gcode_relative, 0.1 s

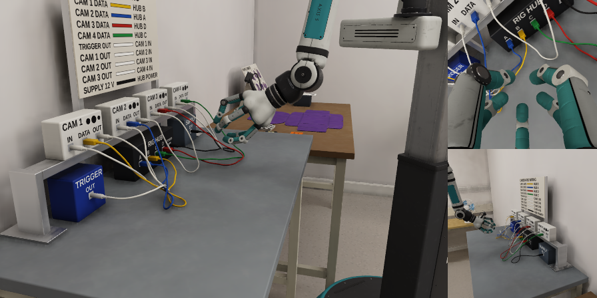R 141 616 157, 57 59 -57, -40 -41 -82, 41, tips 0 -29 146, 27 -9 146, 17 23 146, -17 23 146, -27 -9 147. Base. Camera -740 1087 401, 85 -45 -29, -47 -88 0

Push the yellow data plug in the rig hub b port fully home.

G91 G1 X-2.1 Y-6.1 Z12.9 A-1.7 B1.8 C0.0 S45.4
M100 (thumb) 0.0 -1.0 0.0
M100 (index) 1.2 -1.3 0.0
M100 (ring) -1.2 1.2 0.0
